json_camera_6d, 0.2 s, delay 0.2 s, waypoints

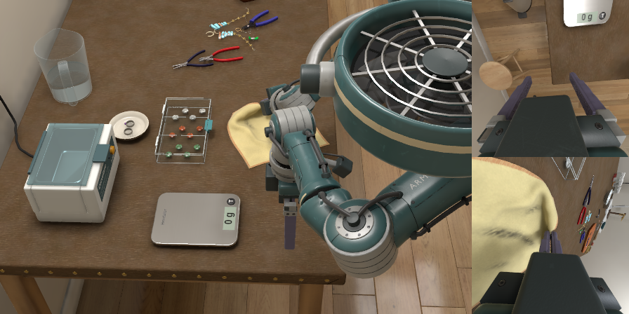R 71 -123 1508, -23 -6 97, -26 -96 -12, 2. L 94 113 1112, 4 69 72, 6 -72 69, 80. Camera 1046, -4 -69 -72
{"right": {"position": [0.071, -0.123, 1.508], "rotation": [-0.939, 0.277, -0.203, -0.257, -0.959, -0.119], "gripper": 0.002}, "left": {"position": [0.094, 0.113, 1.112], "rotation": [-0.997, -0.015, 0.074, 0.062, -0.723, 0.688], "gripper": 0.080}}

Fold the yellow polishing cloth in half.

{"right": {"position": [0.089, -0.089, 1.475], "rotation": [-0.939, 0.277, -0.203, -0.240, -0.952, -0.189], "gripper": 0.000}, "left": {"position": [0.094, 0.114, 1.112], "rotation": [-0.997, -0.015, 0.074, 0.062, -0.724, 0.687], "gripper": 0.080}}
